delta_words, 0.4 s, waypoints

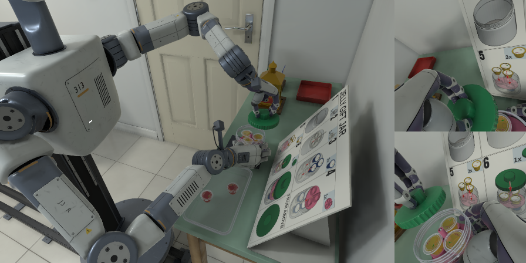R 141 554 619, 22 46 86, 97 0 -25, 89, tips 15 -7 125, 21 97 125, 4 96 125, -13 91 121, -27 90 109. L 191 465 675, 0 100 0, -96 0 -28, 27, tips 15 -26 124, 24 -68 125, 7 -67 125, -10 -43 56, -22 -41 51. Base. Camera 602, -5 61 79, 100 8 0

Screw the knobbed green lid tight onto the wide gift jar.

R right 1 cw 1 close 15t499541502i500477501m500487499r500496500l500501499 L left 43 down 6 near 33 ccw 4 close 15t504465486i498517495m499518493r500500500l501500501 B500500500
